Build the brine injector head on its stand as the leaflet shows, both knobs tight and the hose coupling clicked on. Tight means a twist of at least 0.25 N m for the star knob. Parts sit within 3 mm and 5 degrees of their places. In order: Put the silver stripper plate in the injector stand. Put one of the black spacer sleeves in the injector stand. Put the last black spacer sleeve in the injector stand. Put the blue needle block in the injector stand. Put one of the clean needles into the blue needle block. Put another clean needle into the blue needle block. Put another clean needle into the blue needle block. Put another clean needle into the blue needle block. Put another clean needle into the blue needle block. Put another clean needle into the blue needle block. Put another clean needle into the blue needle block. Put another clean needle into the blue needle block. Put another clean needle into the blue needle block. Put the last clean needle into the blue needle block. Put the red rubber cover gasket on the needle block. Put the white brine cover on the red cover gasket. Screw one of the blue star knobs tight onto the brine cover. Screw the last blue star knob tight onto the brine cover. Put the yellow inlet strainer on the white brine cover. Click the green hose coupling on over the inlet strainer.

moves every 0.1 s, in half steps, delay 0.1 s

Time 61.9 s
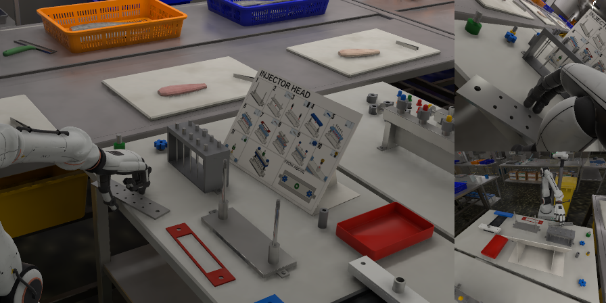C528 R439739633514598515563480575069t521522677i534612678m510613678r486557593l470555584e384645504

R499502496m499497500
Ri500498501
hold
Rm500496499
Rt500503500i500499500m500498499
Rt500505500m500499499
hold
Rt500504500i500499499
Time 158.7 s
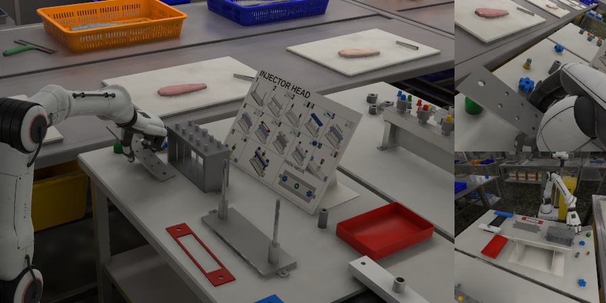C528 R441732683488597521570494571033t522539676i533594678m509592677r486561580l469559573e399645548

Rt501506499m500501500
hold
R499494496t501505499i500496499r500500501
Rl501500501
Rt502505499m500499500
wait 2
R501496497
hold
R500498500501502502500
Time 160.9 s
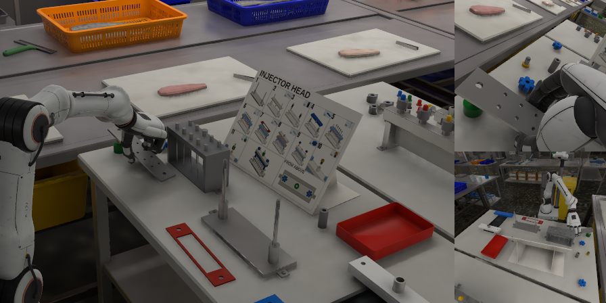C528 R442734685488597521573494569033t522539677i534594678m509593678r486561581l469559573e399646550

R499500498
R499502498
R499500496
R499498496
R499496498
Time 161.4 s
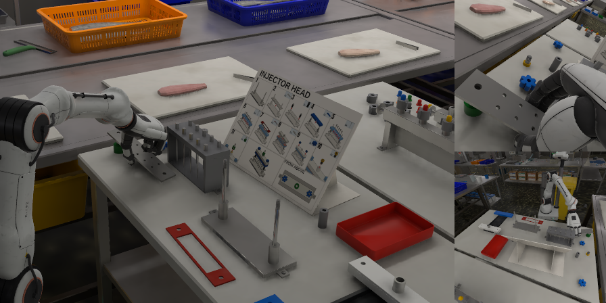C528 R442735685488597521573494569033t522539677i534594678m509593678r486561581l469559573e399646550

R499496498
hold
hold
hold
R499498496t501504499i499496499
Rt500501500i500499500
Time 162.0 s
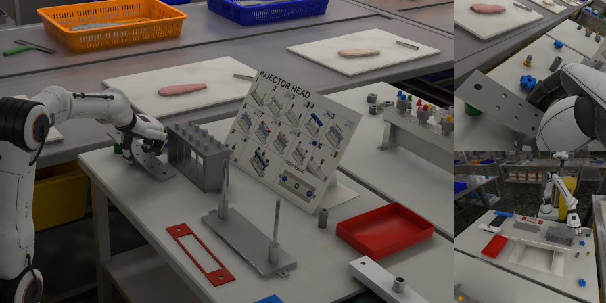C528 R441735685488597521573494569033t522539676i534594678m509593678r486561581l469559573e399646551

Rt500499500i500501500m500501500
Rt500498500i500501500m500502500
R501498497t500497500i500502500m500503500
Rt500498500
Rt500498500i500502500m500502500
Rt500495500i500504500m500506500r500498503l501498503
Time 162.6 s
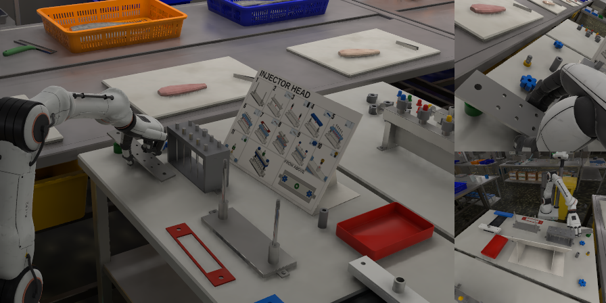C528 R441735685488597521573494569039t522536676i534597678m509595678r486561581l469559573e399646551

Ri500504500r500497505l501497504
Rt499496500r500496506l501497505
Rr500498509l501499507
Rt499498500
Rt499496500i500502500m500503500r500501505l500501504
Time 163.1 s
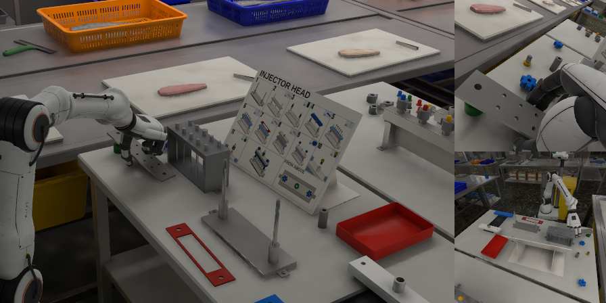C528 R441735685488597521573494569048t522532676i534601678m509601678r486556590l470555581e399646551

Rt499493500i500504500m500505500l500500503
Rt499492501i500504500r500500501
Rr500500501
Rt499494501i500503500m500502500
Rt499493500i500503500m500503500
hold
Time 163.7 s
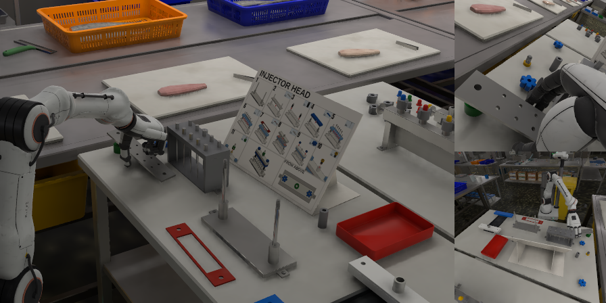C528 R441735685488597521573494569060t521525677i534606678m509606678r486557594l470556585e399646551

hold
Rt500497500
hold
Rt500499500
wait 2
R501498497500500500500t501500500
R501496497t500501500
R503492497498498501500t500501500
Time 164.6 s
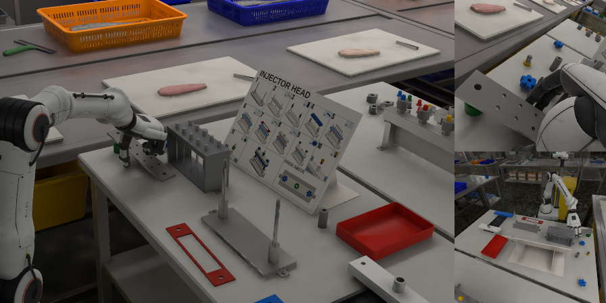C528 R441735685488597521572495569066t521522677i534608678m509609678r486557594l470556585e399646551

R502488495499496503500t500502500
R503486497499496503500t500502500
R503486497499496503500
R505486496497496503500
R507488495497496503500
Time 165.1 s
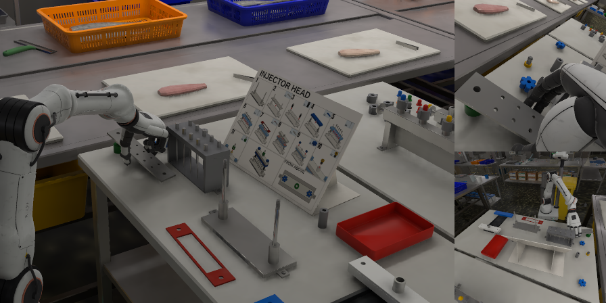C528 R442733685485597519570497571064t521523677i534608678m509609678r486557594l470556585e400646551

R505490496499496503500
R503494497
R501494497
hold
hold
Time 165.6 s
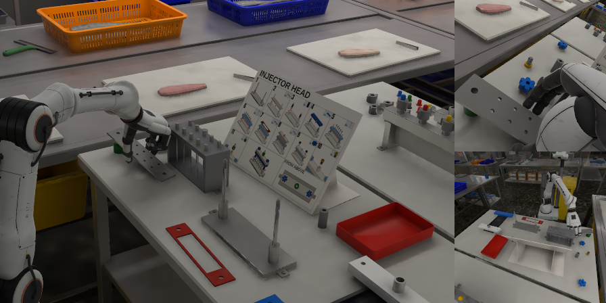C528 R443731684483597517569499573064t521524677i534608678m509609678r486557594l470556585e401646551

hold
Ri500499500
R499498496t500506499i500496499m500497499r500500499l500500499
Rt500502500i500497500m500498500r500499500l501500500
Rt500504500r499500500l500500499
Rt501511499i499495500m500495500r500500497l500500497
Rt500501500i500499500m500499500r500501500l500499500
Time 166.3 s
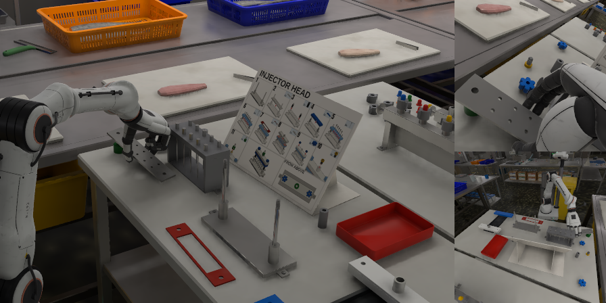C528 R443731684483597517569499573057t522527676i534605678m509607678r486557593l470556584e401646551

Rt500507499i500495499m500496499r500500499l500500499
Rt500513498i499492499m500494499r500501496l501501497
Rt501522496i499488498m499490498r500500496l501501496
Rt502525494i498487497m499489497r500500496l501501496
Rt502528494i499484497m499487497r500501496l501501497
Rt502526494i499485497r500501496l500501497
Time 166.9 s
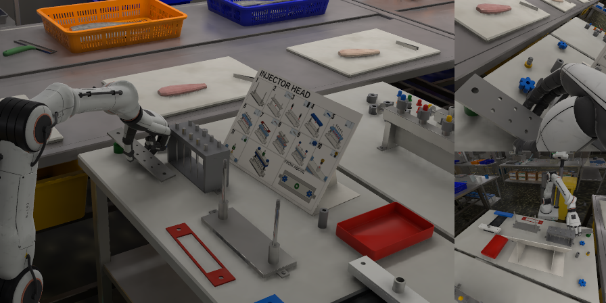C528 R443731684483597517569499573051t521531676i533603678m509603677r486557588l470556580e401646551

Rm500488497r500501496l500501497
Rt502524495i498486498m500489497r500501496l500501497
Rt502522495i499487498m500490497r500501496l500501497
Rt501520496i499488498m500491498l500501497
Rt501519496i499489498r499501497
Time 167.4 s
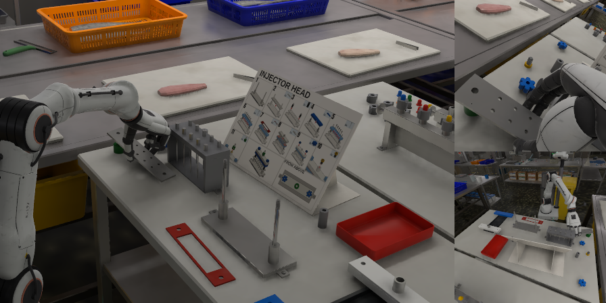C528 R443731684483597517569499573050t521531676i534603678m509603678r486559582l470558574e401646551

Rt501518497m500492498r499502498l500501499
Rt501517497i499490498
Rt501516497m500493498
Ri499491498
Rt501516497
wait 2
R499496498
R499494498
R499492498
R499488498
R500486500
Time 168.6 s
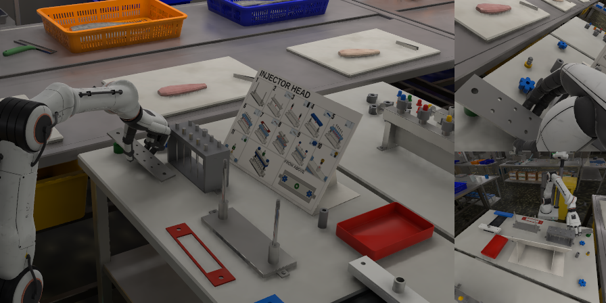C528 R443731684483597517569500572051t521531677i534603678m509603678r486560580l469560572e401646551

R500484500
R501484497
R500486496
R500484496
Rt503517497
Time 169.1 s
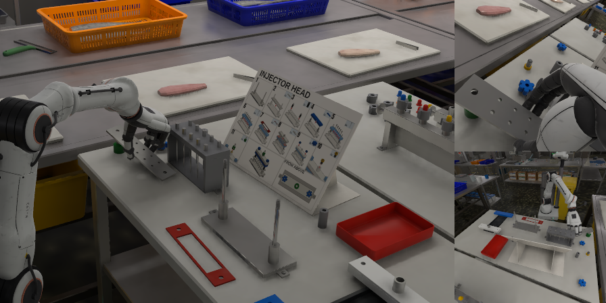C528 R442729684483597517569499573051t521531677i534603678m509603678r486560580l469560572e401646551

hold
hold
R501492497
R501490497
R499488498
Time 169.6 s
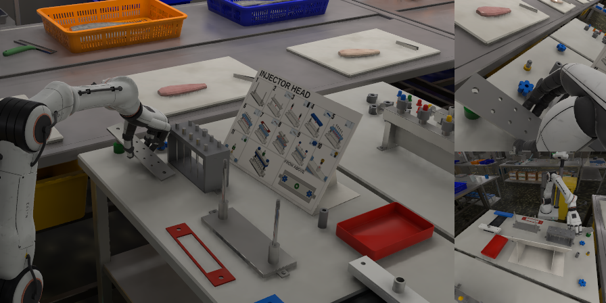C528 R443728684483597517569499573051t522531677i534603678m509603678r486560580l469560572e400646550

R499486498
R501486497
R500486496
hold
R501490497
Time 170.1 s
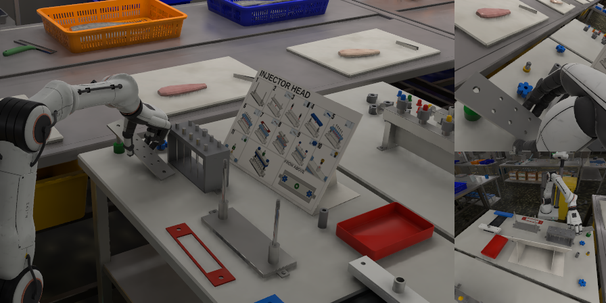C528 R443726684483597517569499573051t522531677i534603678m509603678r486560580l469560572e400646550

hold
hold
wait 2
R499496496
R500498496
R500500496
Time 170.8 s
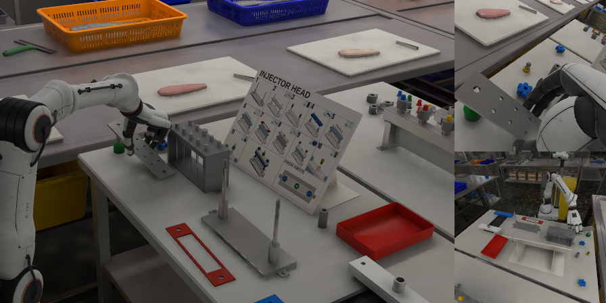C528 R443726684483597517569499573051t522531677i534603678m509603678r486560580l469560572e400646550

R500500496
R499500496
R499500498
hold
R500496496
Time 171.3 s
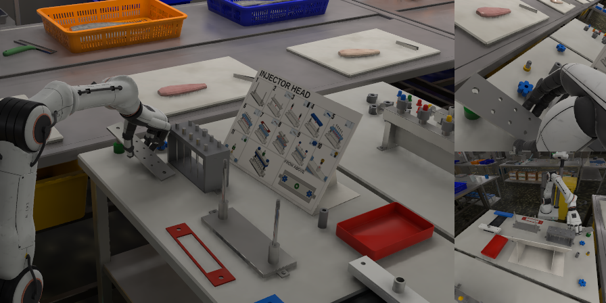C528 R443728684483597517569499573051t522531677i534603678m509603678r486560580l469560572e400646550

hold
hold
hold
R499496498
hold
R499498496
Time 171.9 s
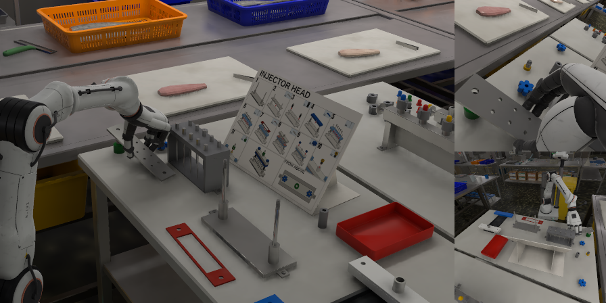C528 R443728684483597517569499573051t522531677i534603678m509603678r486560580l469560572e400646550

R500502496
R499504498
R499504498
R499500498
hold
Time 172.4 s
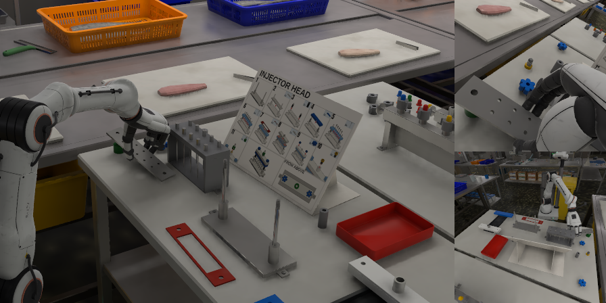C528 R442730684483597517569499573051t522531677i534603678m509603678r486560580l469560572e401646551

hold
R499502498t501508499i500496500m499496499
Rt499500500i500499500m500500501
Rt500499500i500501500m500501500
Rt500499500i500502500m500502500
Rt500498500i500502500m500502500
Rt500498500i500503500m500503500
